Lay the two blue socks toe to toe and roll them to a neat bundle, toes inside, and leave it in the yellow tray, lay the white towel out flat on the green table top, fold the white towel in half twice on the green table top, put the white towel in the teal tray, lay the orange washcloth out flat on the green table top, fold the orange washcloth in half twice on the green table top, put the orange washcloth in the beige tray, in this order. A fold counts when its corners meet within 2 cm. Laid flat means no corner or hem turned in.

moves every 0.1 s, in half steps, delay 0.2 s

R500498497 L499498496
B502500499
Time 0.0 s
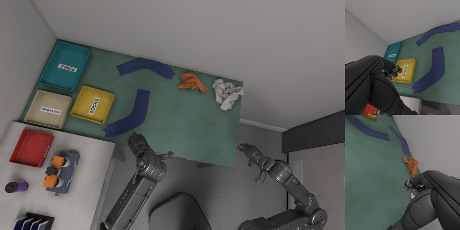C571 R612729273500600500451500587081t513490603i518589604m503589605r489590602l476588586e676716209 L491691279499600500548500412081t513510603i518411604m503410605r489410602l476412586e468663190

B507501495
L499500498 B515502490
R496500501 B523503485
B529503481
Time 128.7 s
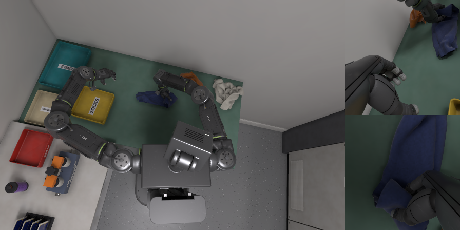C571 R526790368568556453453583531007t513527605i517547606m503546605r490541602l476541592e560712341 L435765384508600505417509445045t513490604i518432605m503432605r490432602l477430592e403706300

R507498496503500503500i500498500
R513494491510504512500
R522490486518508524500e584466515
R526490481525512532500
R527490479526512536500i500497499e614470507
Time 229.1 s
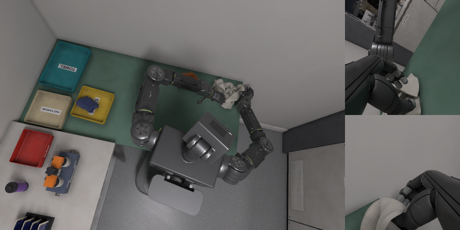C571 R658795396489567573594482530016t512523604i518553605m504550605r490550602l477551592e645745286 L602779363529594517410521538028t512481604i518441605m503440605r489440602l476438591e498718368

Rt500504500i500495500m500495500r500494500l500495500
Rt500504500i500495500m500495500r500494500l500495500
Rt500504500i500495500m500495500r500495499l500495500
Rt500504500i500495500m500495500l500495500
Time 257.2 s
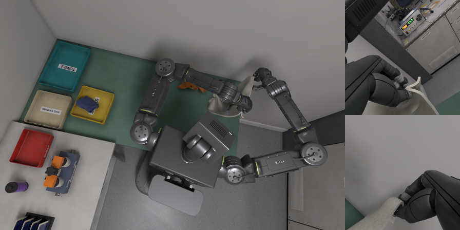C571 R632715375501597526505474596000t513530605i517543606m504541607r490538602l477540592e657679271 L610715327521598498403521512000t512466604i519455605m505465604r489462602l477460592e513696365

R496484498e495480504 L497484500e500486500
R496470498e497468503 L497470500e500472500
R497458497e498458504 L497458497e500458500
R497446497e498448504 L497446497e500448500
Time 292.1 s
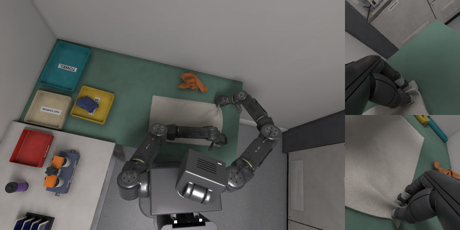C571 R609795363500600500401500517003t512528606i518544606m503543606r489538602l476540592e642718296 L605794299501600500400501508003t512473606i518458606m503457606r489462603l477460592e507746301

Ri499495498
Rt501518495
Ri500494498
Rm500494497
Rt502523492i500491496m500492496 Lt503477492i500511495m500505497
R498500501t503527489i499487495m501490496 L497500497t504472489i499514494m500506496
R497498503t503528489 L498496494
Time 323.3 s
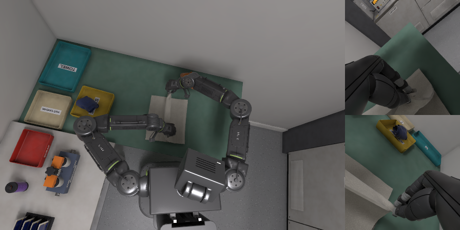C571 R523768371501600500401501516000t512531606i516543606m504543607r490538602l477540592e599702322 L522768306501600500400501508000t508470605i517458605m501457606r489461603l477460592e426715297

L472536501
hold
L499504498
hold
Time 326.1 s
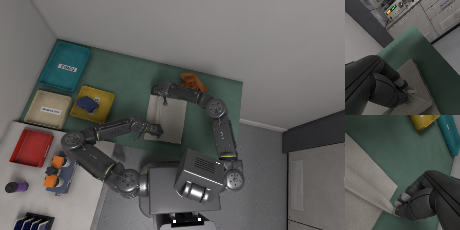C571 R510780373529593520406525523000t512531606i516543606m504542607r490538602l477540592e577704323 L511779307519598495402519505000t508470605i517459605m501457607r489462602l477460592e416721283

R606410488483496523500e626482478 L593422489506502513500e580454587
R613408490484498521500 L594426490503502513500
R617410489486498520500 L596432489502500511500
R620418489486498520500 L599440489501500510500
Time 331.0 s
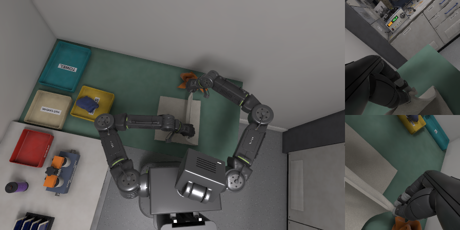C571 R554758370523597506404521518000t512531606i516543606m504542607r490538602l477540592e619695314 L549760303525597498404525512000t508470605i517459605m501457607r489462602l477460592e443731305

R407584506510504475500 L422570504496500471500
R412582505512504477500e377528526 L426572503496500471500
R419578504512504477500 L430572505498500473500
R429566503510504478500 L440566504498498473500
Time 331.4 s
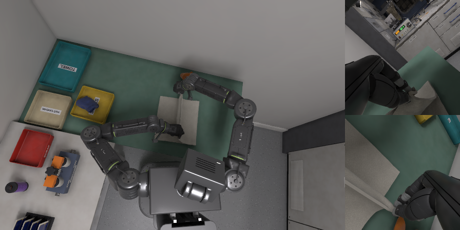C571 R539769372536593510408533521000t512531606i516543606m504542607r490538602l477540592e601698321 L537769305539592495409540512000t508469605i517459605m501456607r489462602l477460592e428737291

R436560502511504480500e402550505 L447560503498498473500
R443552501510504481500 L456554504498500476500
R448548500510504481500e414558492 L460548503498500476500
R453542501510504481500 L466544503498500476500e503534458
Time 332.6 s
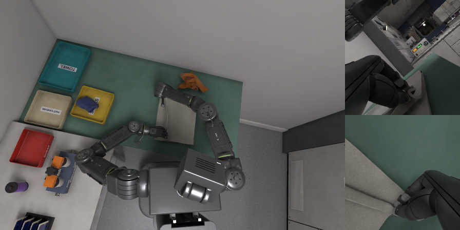C571 R518789374560578516421554530000t512531606i516542605m504542607r490538602l477540592e566714321 L520788307567574492427568509000t508469605i517459605m501456607r489462602l477460592e422751267

R492500497502500499500e486516496 L490502501500500497500
R489502496500500497500 L486504499
R487502498500502497500 L484506500500500497500
R487502498499502496500e472524489 L484506500499500496500
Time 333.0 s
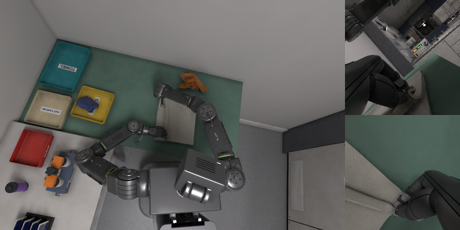C571 R517790373560578516422554531000t512531606i516542605m504542607r490538602l477540592e566715321 L519788307568573492427568509000t508469605i517459605m501456607r489462602l477460592e422751267

R486502496 L484504500
R492502497 L489502499
hold
hold
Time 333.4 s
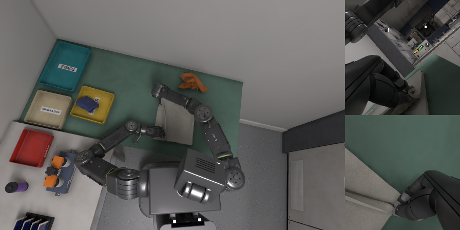C571 R515790373562577515423556531000t512531606i516542605m504542607r490538602l477540592e562718319 L516789307569572492429570509000t508469605i517459605m501456607r489462602l477460592e421751265

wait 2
Rt502523490i500489495m500494496r500502500l500501500 Lt506479492i499512495m502507496r500498500l500499500
Rt501511495i501499499m500503498r499507500l499507501 L502500499t505491496i501501498m502499497r500492501l498493501
Rt500496498i502511500m500512500r499515500l498515501e493510498 Lt504505499i500488501m501489499r500485501l499484501
Rt500490499i502513500m500514499r499516500l500519500 Lt504511500i498483500m501488499r499484500l500482500
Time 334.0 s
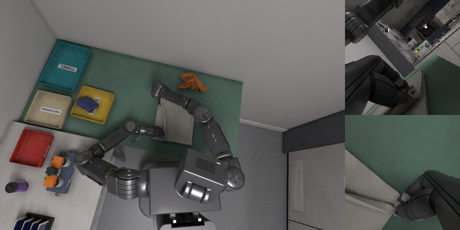C571 R514790373562577515423556531000t512531606i516542605m503542607r490539602l477540592e561719319 L515789307569571492429570509000t508469605i518459605m501456607r489462602l477460592e421751265

Rt500488500i501513499m500513499r501512500l501512499 Lt504513501i498483500m501489499r500489500l501489499
Ri500508499m500507499r501507500 L503498500i499491499m501495499r500493500l501494499
Rt500497500i500503500m500502500l501502499 Lt500503500i500497500
Li500501500
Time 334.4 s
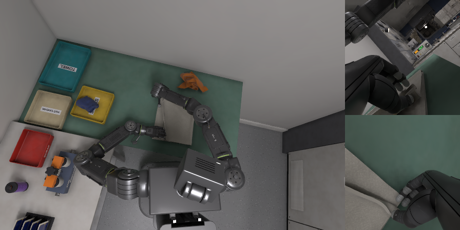C571 R514790373562577515423556531019t512524604i518555605m503556605r489555602l476558592e561719319 L515789307569571492429570509020t513477604i518445605m503443606r489445602l476443592e421751265

Ri500499500e495514497
Ri500499500e495514497 L502498499t500499500
R496494498e496516495 L494494500
R487486498501498504500 L482488500501500502500t500496499r500504499l500504500
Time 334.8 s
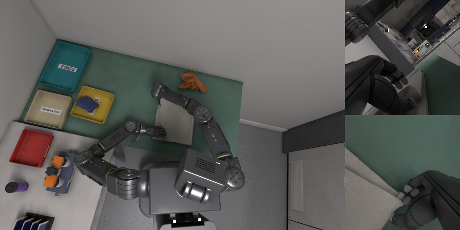C571 R514790373562577515423556531025t513520604i518558605m503558605r490558602l477560591e561719319 L515789307569571492429570509025t513480604i518442605m503442605r489442603l477441592e421751265

R477478498501498507500e495516494 L469482500501500504500t501491498i500503499m500502499r500505499
R473470499502496511500 L459474501501502507500t501488497i500505499m500503499
R476466500500496516500e508508501 L460468503500500513500t501491498
R486462499498498525500 L471462504501498523500t499507502i500497501m500499501r500496500l500496500
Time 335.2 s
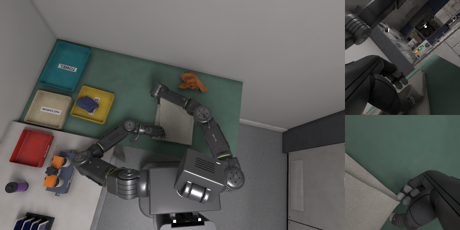C571 R512789373561578516422555531025t513520604i518558605m503558605r490558602l477560591e561721319 L513788308569572492428569509020t513476604i518443605m503442605r489445602l476443592e419750265

R494458500496498532500 L484458503502496533500i500496501
R503452500493498538500 L493454504503494540500
R506448500491498539500 L497450505504492541500
R504446499491498539500 L498446507504492541500t500502500
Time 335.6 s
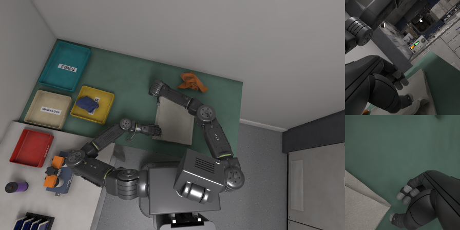C571 R508784374551584516416545529025t513520604i518558605m503558605r490558602l477560591e566721320 L507783308561579493421561509019t513475604i518444605m503443605r489444602l476441592e415743265

R504442499491498539500 L502440509504492541500
R506440498491498539500 L506436510504492541500e497446542
R507448499495498534500 L506442510503492534500
R506464498495498522500
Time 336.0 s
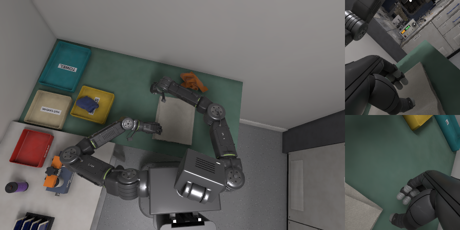C571 R508776374532594513408528526025t513520604i518558605m503558605r490558602l477560591e577720322 L506775310541591497409541507024t512479605i518443605m503443605r489442602l476440592e412733268

L504480502
hold
L502498499500500503500
hold
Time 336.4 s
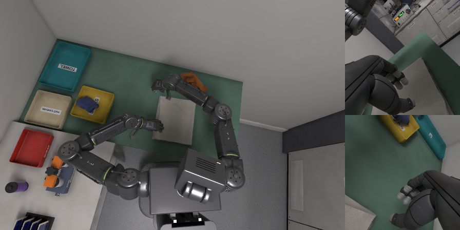C571 R508769374518598510404515525025t513520604i518558605m503558605r490558602l477560591e583720322 L506768311527596499404527504024t512479604i518443605m503443605r489442602l476440592e412728273

hold
hold
hold
R528498499500514500500t500495500i500506500m500506500r500506500l500506500 L502498499501492502500t500506500i500494500m500494500r500494500l500494500
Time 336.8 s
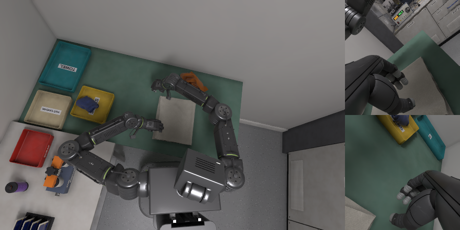C571 R508769374517598510404514524025t513520604i518558605m503558605r490558602l477560591e583721322 L506768311526596499404526504024t512479604i518443605m503442605r489442602l476440592e412728273

R555498500500526503500t500489500i500511500m500511500r500511500l500510500 L500498500500484503500t500511500i500488500m500488500r500488500l500489500
R577498500500536503500t500488500i500512500m500512500r500512500l500511500 L500496503501478504500t500512500i500488500m500488500r500488500l501491500
R584498499500540503500 L500496506500476506500
R582500498500542503500l500504500 L501498510499472508500l500496500
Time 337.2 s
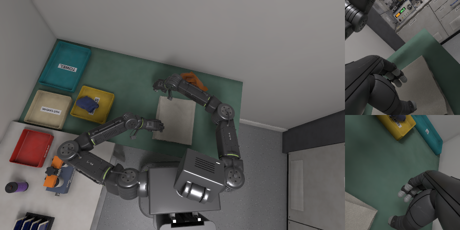C571 R512769374517598509406514532039t512514605i518565605m503566605r490566602l477567592e587721322 L506768312525597500403525499039t512486605i518435605m503434605r489434602l476432592e412727273

R580500498500542503500e569496488 L500500516497466508500l500497500
R577500497498542504500 L501500526497464508500
R574498497498542504500 L502498533497462508500
R570498495498540504500 L503498540496462511500
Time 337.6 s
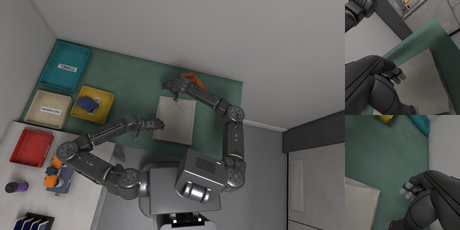C571 R525769374517598505416512553050t512508604i518571605m503571605r490571602l477573592e599721320 L506768314521598503404521483050t512492604i518430605m503429605r489429602l477427592e411726272

R567500492500540503500 L505498546496460511500
R564500492498542501500 L506500553498460510500
R560500490498542501500 L507500557498460510500
R559500489497542503500 L507502560498462510500
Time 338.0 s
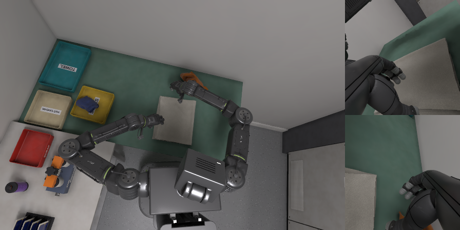C571 R536769373516599501430511570050t512508604i518571605m503571605r490571602l477573592e609721318 L506768321515599504408515463050t512492604i518430605m503429605r489429602l477427592e412727275

R558504487497542505500 L508502562497462508500
R559510486497544505500e538502483 L511502562495462510500
R559516483495544504500 L512504561496460511500e539512548
R559520483495544504500 L514504559495460510500
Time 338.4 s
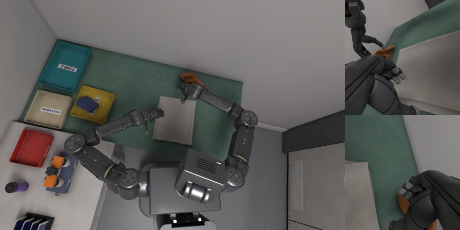C571 R545770371513599496448510585050t512508604i518571605m503571605r490571602l477573592e616721315 L507769331509600504418510444050t512492604i518430605m503429605r489429602l477427592e417729281

R555522484494544505500 L514504556494460508500
R552526484494544505500 L513510558491460508500
R549526487494544505500e522508486 L514514562490460506500
R542526488495544504500e518496490 L516518565490460506500
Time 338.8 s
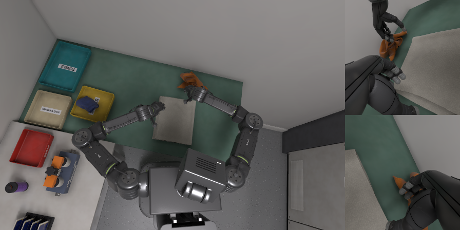C571 R554773368509599490470512595050t512508604i518571605m503571605r490571602l477573592e622722311 L509770341503600502432504427050t512492604i518430605m503429605r489429602l477427592e423731288

R538526489495544504500e512488495 L518520567490460506500
R529524491495544504500e504482502 L519522568490462506500
R522522492495542504500e500482506 L520526570490462506500
R513518494497532503500 L519528571490460506500e568492552
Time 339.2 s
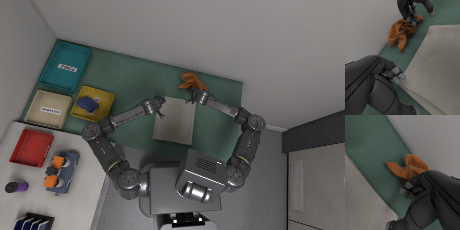C571 R561778367503599486493514599050t512508604i518571605m503571605r490571602l477573592e625722309 L511773351500600496450496414050t512492604i518430605m503429605r489429602l477427592e431733296

R507514496498522501500e494488508 L520530572491460508500e570482553
R505512496498514501500 L521530574491460508500e574468555
R502510496500510500500 L522528571491462508500
R500506497500508500500 L515518551494472505500
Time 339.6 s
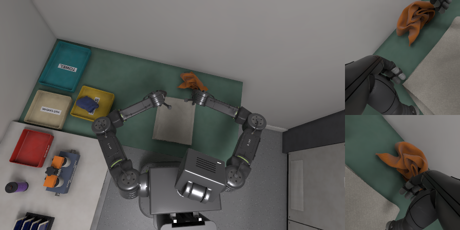C571 R563781366499599484510516598050t512508604i518571605m503571605r490571602l477573592e625719310 L515778363498599489470489405050t512492604i518430605m503429605r489429602l477427592e442733304

hold
L502502509
hold
hold
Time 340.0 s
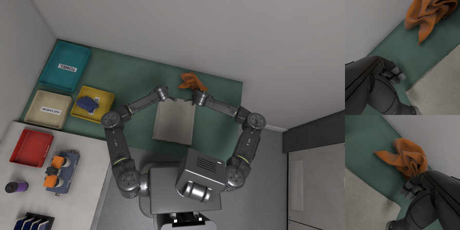C571 R563782366498599484514516598050t512508604i518571605m503571605r490571602l477573592e625719310 L517781371497599485484485402050t512492604i518430605m503429605r489429602l477427592e452731309

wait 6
R497500500 L497500500
R495500504500498500500 L496498501 B499501498
R494498508 L493498504500498500500 B497503496
R492498512500496500500 L491498508 B495504493
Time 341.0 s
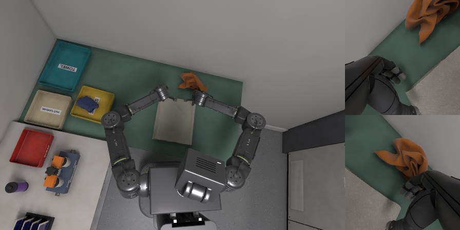C571 R563782366498599484515516598050t512508604i518571605m503571605r490571602l477573592e624719310 L517781371497599485484485402050t512492604i518430605m503429605r489429602l477427592e452731310

R489496515 L488498510500496500500 B493505491
R487498522501494502500 L488498513500494500500 B492506490
R485498526501494502500 L485498516500494500500 B491507488
R482498531500492500500 L481498521500492500500 B490508486
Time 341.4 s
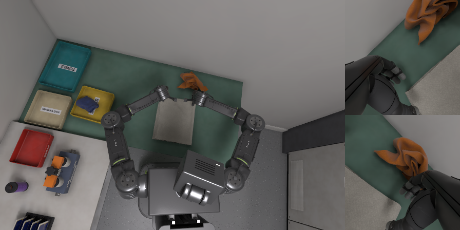C571 R563782365498599484515516598050t512508604i518571605m503571605r490571602l477573592e623719308 L517781371497599485483485403050t512492604i518430605m503429605r489429602l477427592e452731309

R480498535502492499500 L480498523500492500500e504490505 B490508485
R480498538502492499500 L478498524500492500500 B489509484
R480498541502492499500 L477498525500492500500 B488510483
R479498540501490502500 L477498525502490499500 B488510483
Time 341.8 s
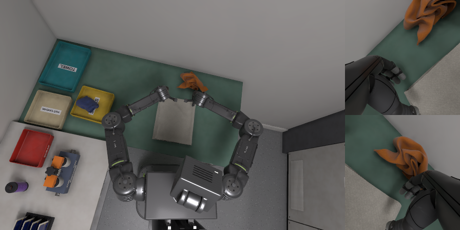C571 R563782364498599484515516598050t512508604i518571605m503571605r490571602l477573592e620720302 L517781371497599485483484403050t512492604i518430605m503429605r489429602l477427592e453730308

R477498541501490502500 L475498526502490499500 B488510483
R478500542500490500500 L477500528501490502500 B487510483
R480498541502492499500e456498522 L478500527501490502500 B488509484
R480496538502492499500 L480498525501492502500 B489509484
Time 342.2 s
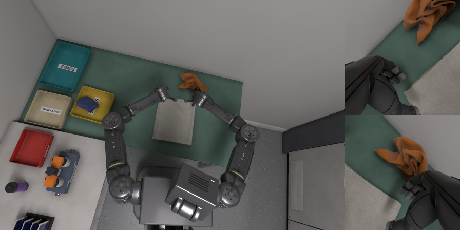C571 R564782364497599484515516598050t512508604i518571605m503571605r490571602l477573592e614720295 L517781370498599485483485403050t512492604i518430605m503429605r489429602l477427592e453729308

R482498537503492500500 L481498524500492500500 B490508485
R482500534501492502500 L481498521500492500500 B490508487
R486498530 L484498519 B491507489
R488498526502494499500 L485498516502494499500 B493506490
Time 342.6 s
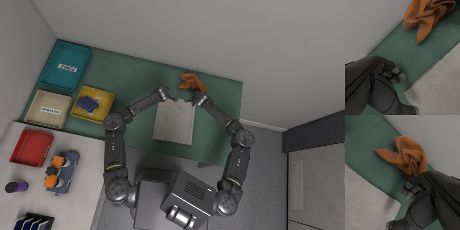C571 R564782364498599484515516597050t512508604i518571605m503571605r490571602l477573592e607720289 L518781370497599485483484403050t512492604i518430605m503429605r489429602l477427592e455728306

R489498520 L488498513 B494504491
R493500516502496499500 L491500511500496500500 B496503494
R495498510 L495498507 B497502496
R497498505 L497498503
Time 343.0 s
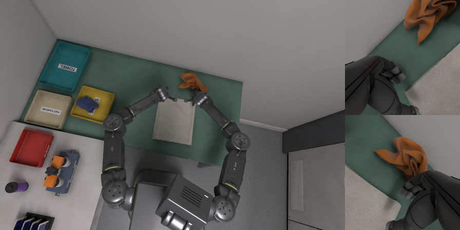C571 R564782365498599484515516598050t512508604i518571605m503571605r490571602l477573592e602720286 L517781371498599485483485403050t512492604i518430605m503429605r489429602l477427592e455728305

hold
hold
hold
hold
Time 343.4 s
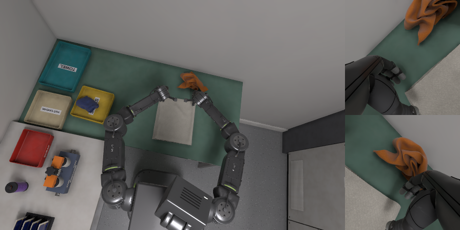C571 R563782365498599484515516598050t512508604i518571605m503571605r490571602l477573592e600721285 L517781371497599485484484403050t512492604i518430605m503429605r489429602l477427592e456728305

hold
R502514499 L502514499
R503530500 L504532502
R503540500 L505542503
R504542499 L505544506503498500500
R503538497 L503538503
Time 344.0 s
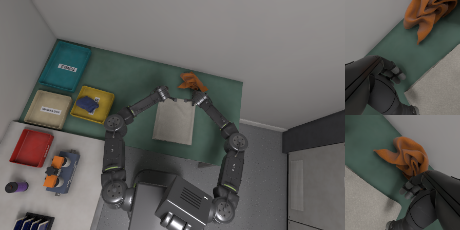C571 R563784366498599485515516598050t512508604i518571605m503571605r490571602l477573592e599722285 L517783371497599485484484403050t512492604i518430605m503429605r489429602l477427592e457729305

R503530497 L501532502
R500524497 L499526498
R499520498 L499522498
R499516498 L500518497
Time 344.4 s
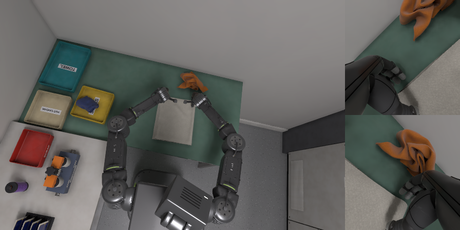C571 R564790366498599484515516598050t512508604i518571605m503571605r490571602l477573592e598725285 L518789372497599485484485402050t512492604i518430605m503429605r489429602l477427592e459732304

R500514497 L500514497
R500510497 L500510497
R500508497 L499506498
L499504498
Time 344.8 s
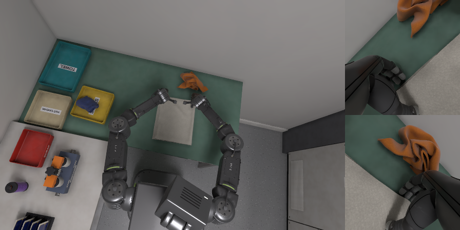C571 R564794366498599484515516598050t512508604i518571605m503571605r490571602l477573592e597727285 L518793372497599486484485402050t512492604i518430605m503429605r489429602l477427592e460733304

hold
hold
hold
R499502496497500500500t500506500i500495500m500494500r500495500l500495500 L499502496497500500500t500495500i500506500m500505500r500505500l500505500
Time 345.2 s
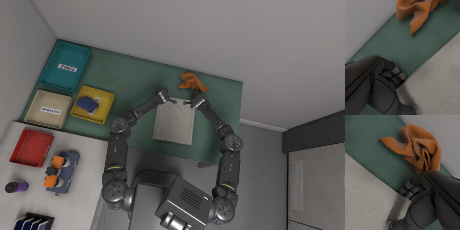C571 R564794366498599485515515598050t512508604i518571605m503571605r490571602l477573592e596727285 L518794373497599486484486402050t512492604i518430605m503430605r489429602l477427592e461734304

R499500493493500501500m500490500r500490500 L498502494493500501500l500510500
R498500491490500501500m500495500r500495500l500495500 L498502491491500502500t500495500m500505500r500505500l500505500
R499502490489500502500t500504500i500495500m500495500r500495500l500495500 L498502491489500502500t500496500i500505500m500505500r500505500l500503500
R498502489489500502500t500504500i500495500r500497500l500495500 L499502490489500502500t500496500i500505500m500505500r500505500l500502500
R498502489487500503500t500504500i500495500 L499502490489500502500t500496500
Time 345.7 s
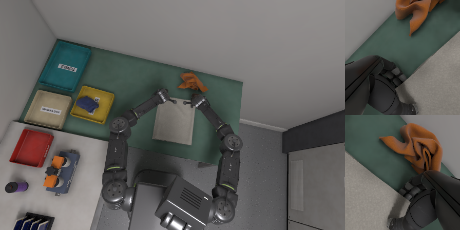C571 R564794366498598483515517597040t513513604i518567605m503563605r490564602l477568592e596727285 L518794372497599484484483403042t512488605i518434605m504434605r489434602l477435592e461734304

R498504489487500503500t500501500i500499500r500496500l500495500 L499502490489500502500t500499500i500500501m500499500l500502500
R499504490489500502500t500506499i500497500m500497500r500495500l500495500 L499502490489500502500t500495499i500501500m500501500r500505500l500505500
R499504490490500501500t501511498i500495499m500496499l500495500 Lt501491499i500504500m500503500
Rr500497500 Lt501490498i500506499m500504499
